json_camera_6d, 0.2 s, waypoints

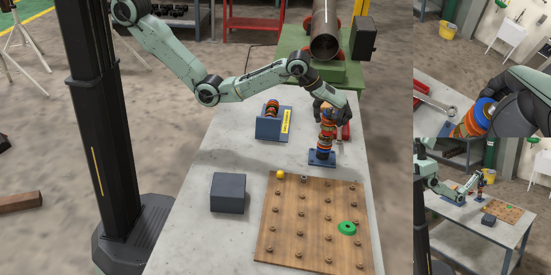R 439 -65 1369, 8 75 65, 96 12 -26, 50, tips 19 20 149, 31 89 150, 8 90 150, -14 48 79. Base. Camera 894, -2 -83 -56
{"arm": {"position": [0.439, -0.065, 1.369], "rotation": [0.271, -0.647, 0.712, 0.959, 0.118, -0.258], "gripper": 0.050, "thumb": [0.019, 0.020, 0.149], "index": [0.031, 0.089, 0.150], "middle": [0.008, 0.090, 0.150], "ring": [-0.014, 0.048, 0.079]}, "base": [0.000, 0.000, 0.000]}

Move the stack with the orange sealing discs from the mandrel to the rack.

{"arm": {"position": [0.439, -0.065, 1.369], "rotation": [0.271, -0.647, 0.712, 0.959, 0.118, -0.258], "gripper": 0.035, "thumb": [0.020, 0.029, 0.148], "index": [0.030, 0.085, 0.150], "middle": [0.008, 0.087, 0.149], "ring": [-0.014, 0.048, 0.075]}, "base": [0.000, 0.000, 0.000]}
